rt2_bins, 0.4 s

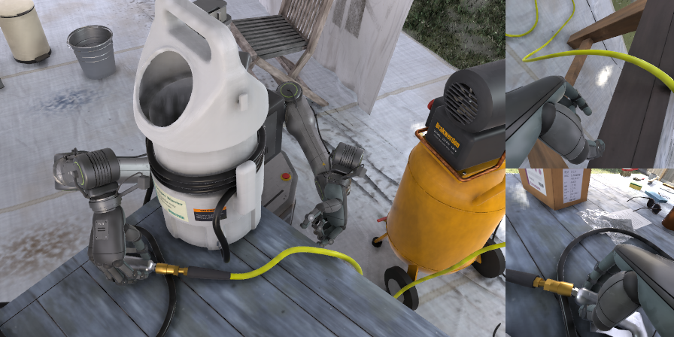R 415 -682 811, 24 28 -93, 52 -85 -12, 23, tips 13 29 148, 24 70 149, 5 70 148, -15 70 144, -32 69 130. L 598 -283 690, -16 -98 -10, -60 2 80, 31, tips 18 -22 148, 18 -90 149, 8 -52 89, -12 -48 78, -25 -47 71. Camera 943 -897 1667, -46 51 -72, 74 67 0

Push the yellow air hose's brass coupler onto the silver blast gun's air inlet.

0 130 127 128 129 126 129 237 128 128 128 128 128 128 128 128 128 128 129 128 128 128 128 128 128 128 128 128 128 185 128 128 128 128 128 128 128 128 128 128 128 128 128 128 128
